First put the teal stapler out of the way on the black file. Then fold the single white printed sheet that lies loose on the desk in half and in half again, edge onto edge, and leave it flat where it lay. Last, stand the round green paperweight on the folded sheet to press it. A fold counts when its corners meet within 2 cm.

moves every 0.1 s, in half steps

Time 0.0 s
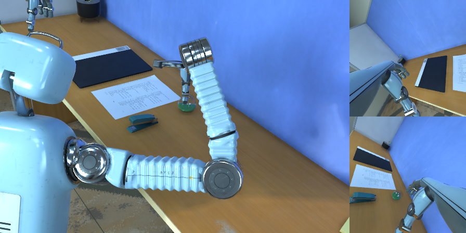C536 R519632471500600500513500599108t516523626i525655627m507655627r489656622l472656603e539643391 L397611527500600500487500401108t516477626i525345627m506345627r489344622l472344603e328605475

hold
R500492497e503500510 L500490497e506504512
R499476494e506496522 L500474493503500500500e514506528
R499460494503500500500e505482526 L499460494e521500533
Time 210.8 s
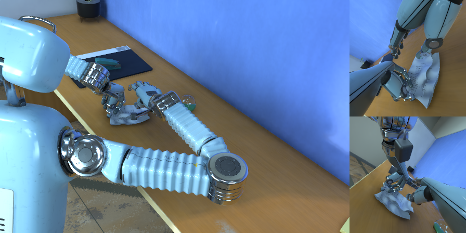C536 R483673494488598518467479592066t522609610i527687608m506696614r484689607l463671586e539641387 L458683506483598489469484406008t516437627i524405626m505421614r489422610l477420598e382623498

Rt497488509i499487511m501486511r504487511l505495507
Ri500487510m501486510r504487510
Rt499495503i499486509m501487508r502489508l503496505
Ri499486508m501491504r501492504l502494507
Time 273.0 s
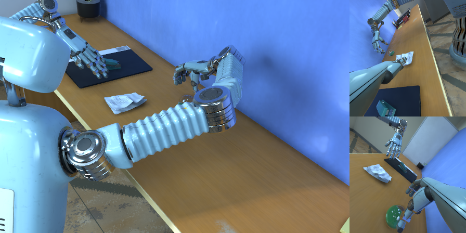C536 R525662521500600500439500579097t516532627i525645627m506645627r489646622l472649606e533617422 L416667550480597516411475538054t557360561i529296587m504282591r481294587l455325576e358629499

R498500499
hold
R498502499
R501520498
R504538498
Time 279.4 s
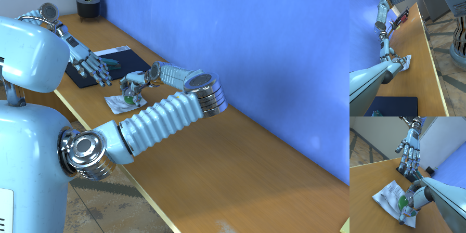C536 R474680525500600500439499580067t516547628i525629628m506633628r489629623l472629606e528614432 L422670538480596519411475537054t557360561i529296587m504282591r481294587l455325576e349632498

L535524426502502497500e461508489
R500504497 L533526432502502497500
L529532444
L527534457
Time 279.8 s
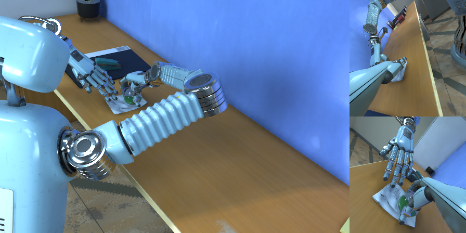C536 R474680525500600501440499580067t516548628i525629628m506633628r489629623l472629606e528614431 L428675526481596521411474537054t557360561i529296587m504282591r481294587l455325576e343634496

L519534471
L509534482
L503534490
L501532496
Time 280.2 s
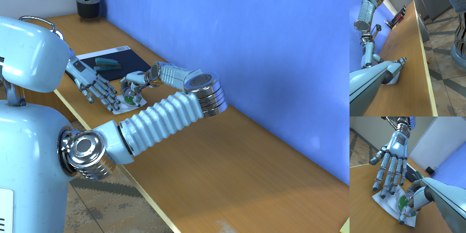C536 R474680525500600501440499580067t516547628i525629628m506633628r489629623l472629606e528614431 L430684522482596521411475537054t557360561i529296587m504282591r481294587l455325576e342638496

L498528499
L497526498m500501501
L493520492m501502505
R500504500 L490512487i500499498m502504508e488494496
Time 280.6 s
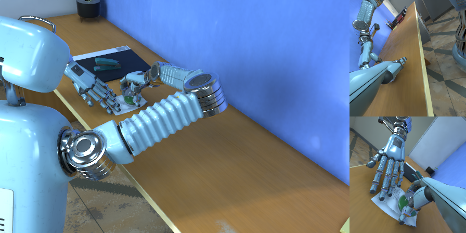C536 R474680525500600501439499580067t516547628i525629628m506633628r489629623l472629606e528614431 L430687521485597520410478537056t557360561i529295587m501278585r480293587l455325576e340642495

L488508483i501499498m503505510e488488496
L486508482m505506511
L488508486i500501501m508507511
Lm511507512
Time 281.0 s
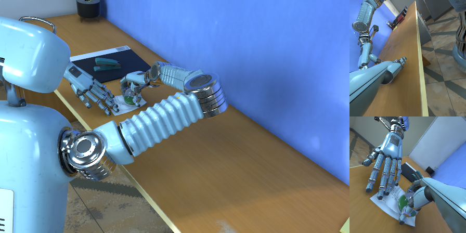C536 R473680525500600500439499580067t516548628i525629628m506633628r489629623l472629606e528614431 L429687518485597520409479536055t557360561i529295586m498280587r481293587l455325576e337640494

Lm512508513
Lm513508513
Lm513508514
Lm513508514
Lm513509514
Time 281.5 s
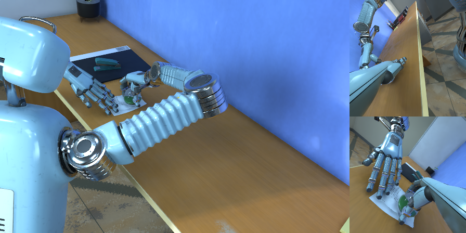C536 R473680525500600500439499580067t516547628i525629628m506633628r489629623l472629606e528614431 L429687518486597520409479535055t557360561i529296587m501281589r481293587l455325576e336641494

L495506496m513509514
L499492502m513509514
L501482506
L497484500m509507510
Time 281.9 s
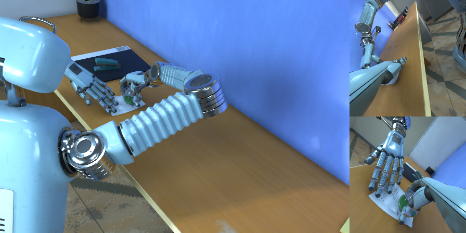C536 R473680525500600500439499580067t516547628i525629628m506633628r489629623l472629606e528614431 L429685519485597519409479536053t557360561i529296587m508284595r481293587l455325576e338639494

L491494496m505505506
L491508496m501502502
L494520498m498500500
L497528498m498500500
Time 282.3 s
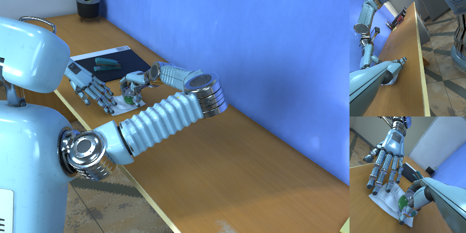C536 R473680525500600501439499580067t516547628i525629628m506633628r489629623l472629606e528614432 L428684519484597520410477537052t557360561i529296587m511285596r481293587l455325576e337639494

L498530499m500501502
L498524499m499502504
L498510499m498504506
L500486500m497505508
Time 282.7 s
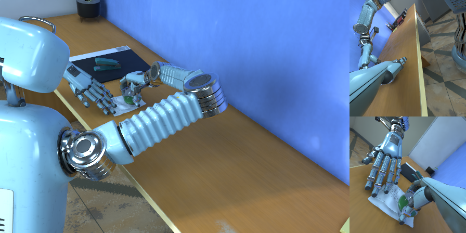C536 R473680525500600501439499580067t516548628i525629628m506633628r489629623l472629606e528614432 L428687518486597519410480538055t557360561i529296587m509281589r481293587l455325576e336641494

L499464504m496505509
L495450516e516464505
L486450532499500504500m498499498e515466504
L472458559498498503500m499497495
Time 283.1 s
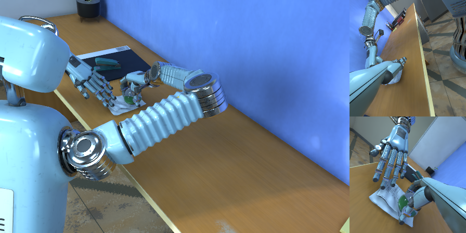C536 R474680525500600501439499580067t516548628i525629628m506633628r489629623l472629606e528614431 L426677522483596520411476538052t557360561i529296587m505285597r481293587l455325576e339635495

L462464579498498503500
R501504498 L460464587496498502500m500498497
L464466583496498505500
L470474567498498503500
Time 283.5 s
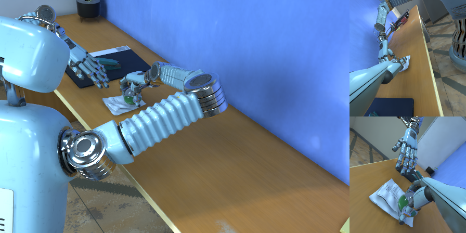C536 R474681525500600501439499580067t516548628i525629628m506633628r489629623l472629606e528614431 L418670540481597516411476538054t557360561i529296586m505282592r481293587l455325576e347633497

L478482546
L489490524500500503500
hold
hold
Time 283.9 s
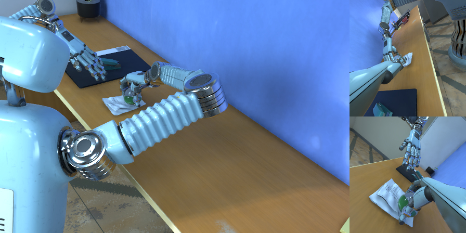C536 R474680525500600501439499580067t516548628i525629628m506633628r489629623l472629606e528614431 L415667546480597515411476538054t557360561i529296586m505282592r481293587l455325576e353631498

hold
R500504500
R500498500500500500500
hold
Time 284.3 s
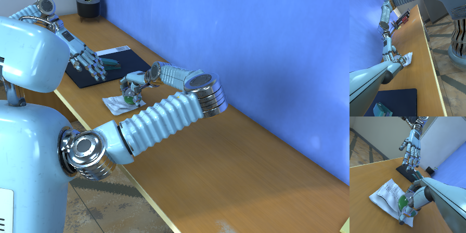C536 R474680525500600501439499580067t516548628i525629628m506633628r489629623l472629606e528614431 L415667546480597515411475538054t557360561i529296586m505282592r481293587l455325576e353631498

hold
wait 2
R500496500
L498500499
hold
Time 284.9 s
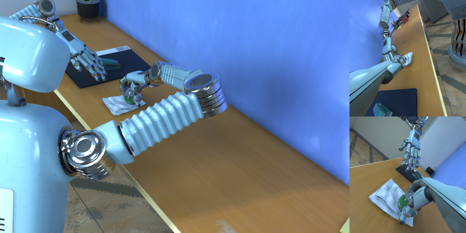C536 R474680525500600501439499580067t516548628i525629628m506633628r489629623l472629606e528614431 L415667546480597515411475538054t557360561i529296586m505282592r481293587l455325576e353631498

R498498499
R500496500
hold
Rt501511500r500497500
hold
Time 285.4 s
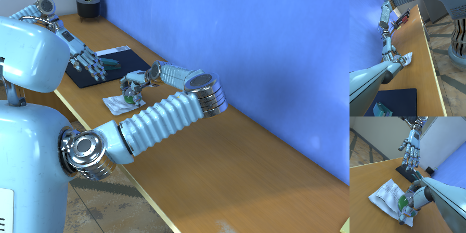C536 R474680525500600500439499580067t516548628i525629628m506633628r489629623l472629606e528614431 L415667546480597515411475538054t557360561i529296586m505282592r481293587l455325576e353631498

R500502497t500508501i500493500m500495500r500498500
R498504499t500502500i500498500m500498500r500499500
R498506499498500499500t499499500i500501500m500501500r500501500l500501500
Rt499496499i500504500m500504500r500504500l500504500
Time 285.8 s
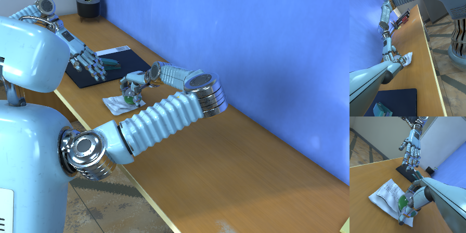C536 R474681525500600500439500580069t516546628i525630628m506633628r489629623l472629606e528614432 L415667546480597516411475538054t557360561i529296586m505282592r481293587l455325576e353631498

Rt500495500i500507500m500506500r500507500l500507500
Rt500485500i499516499m500516499r500521500l500521500
Rt500485500i500516500m500519499r500518500l500519500
Rt500489498m500514499r500511499
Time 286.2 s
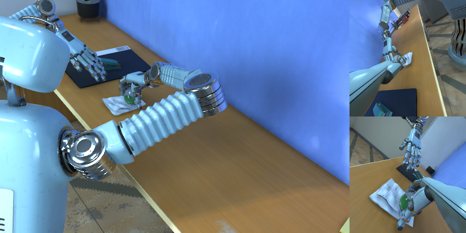C536 R474681525500600500439500580097t516534629i525646627m506649627r489648623l472650606e528614432 L415667546480597515411475538054t557360561i529296586m505282592r481293587l455325576e353631498

Rm500502500
Rm500496500l500501500
hold
hold
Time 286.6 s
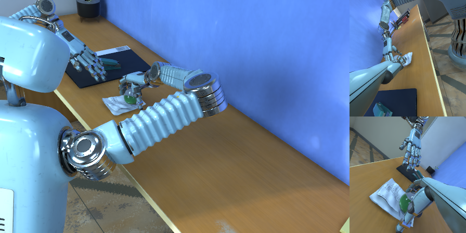C536 R474681525500600500439500580103t516530628i525650628m506651627r489650622l472652606e528614432 L415667546480597515411475538054t557360561i529296586m505282592r481293587l455325576e353631498

Rm500499500 L496496505
R500498500l500501499 L483482522
R500496500 L470470537
L472470534
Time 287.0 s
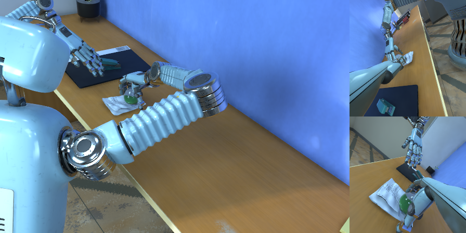C536 R474681525500600500439500580104t516529626i525650628m506650627r489650622l473650608e528614432 L411664551480597515411476538054t557360561i529296586m505282592r481293587l455325576e357628499

R500498497 L481478526
L485482521
L485482524502500501500
R500498500 L486486515e584474495
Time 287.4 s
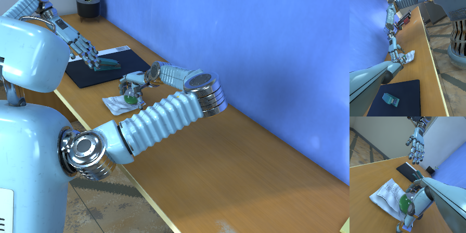C536 R473681525500600500439500580104t516529626i525650628m506650627r489650622l473650608e528614432 L407660557481597515410476538054t557360561i529296586m505282592r481293587l455325576e370623499

L493490502e541484495
Le507494500
hold
hold
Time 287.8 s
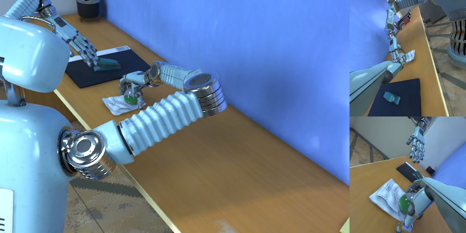C536 R474681525500600500439500580104t516529626i525650628m506650627r489650622l473650608e528614432 L406659557480597516411476538054t557360561i529296586m505282592r481293587l455325576e375621498

R501472498
R500442497
R498428499
R499428494
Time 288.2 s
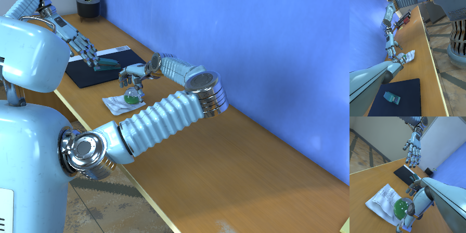C536 R474671525500600500439500580104t516529626i525650628m506650627r489650622l473650608e528612429 L406658557480597516411475538054t557360561i529296586m505282592r481293587l455325576e375621498

R502432474
R503438452
R505450429
R506460412
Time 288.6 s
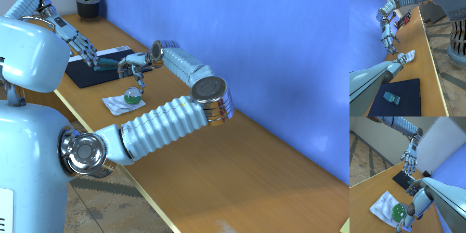C536 R474657515500600500440500580104t516529626i525650628m506650627r489650622l473650608e531612420 L406659557480597516411475538054t557360561i529296586m505282592r481293587l455325576e375621498

R506464405
R506466408
R506474422
R503480442
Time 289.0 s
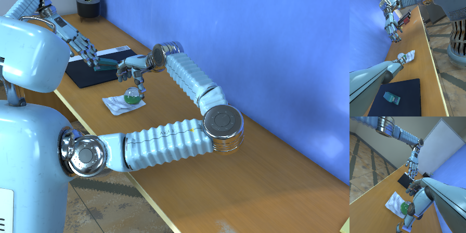C536 R476650496500600501440499580104t516529626i525650628m506650627r489650622l473650608e537622405 L407658557480597516411475538054t557360561i529296586m505282592r481293587l455325576e375621498

R501490468
hold
R498500499
hold
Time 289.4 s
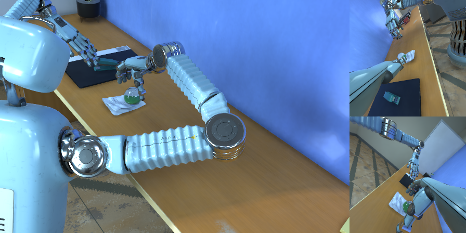C536 R476649492500600500439500580104t516529626i525650628m506650627r489650622l473650608e538624403 L406659557480597516411475538054t557360561i529296586m505282592r481293587l455325576e375621499

hold
hold
hold
hold
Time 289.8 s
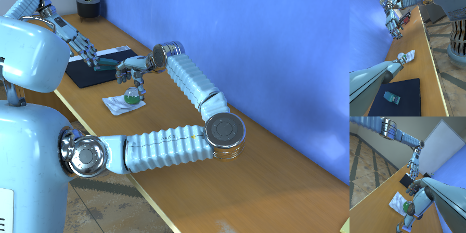C536 R476649492500600500439500579104t516529626i525650628m506650627r489650622l473650608e538623403 L406658557480597516411475538054t557360561i529296586m505282592r481293587l455325576e375621498

hold
hold
hold
hold
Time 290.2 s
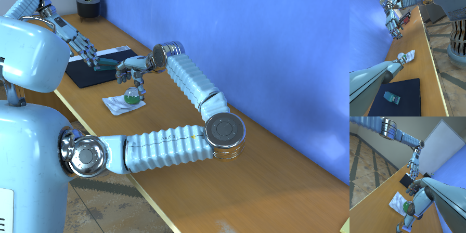C536 R476649492500600500439500579104t516529626i525650628m506650627r489650622l473650608e538623403 L406658557480597516411475538054t557360561i529296586m505282592r481293587l455325576e375621498

done
